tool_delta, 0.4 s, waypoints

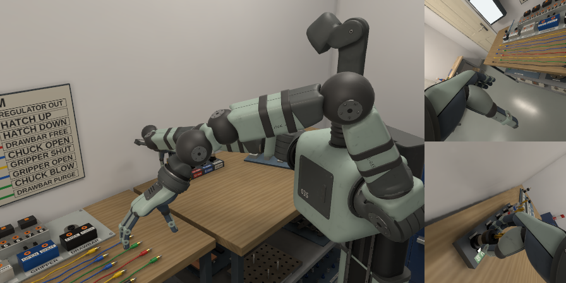R -208 631 1412, 0 100 -1, 58 1 81, 31, tips 13 16 105, 21 59 105, 5 60 106, -9 36 47. L -136 423 614, 0 100 0, 94 0 33, 81, tips 13 10 103, 18 -89 104, 3 -89 105, -11 -90 102. Base. Camera 1579, -1 35 94, 100 3 0

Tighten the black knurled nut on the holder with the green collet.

R500500500500500500510t500495500i500507500m500506500r500499503 L500499500 B500500500
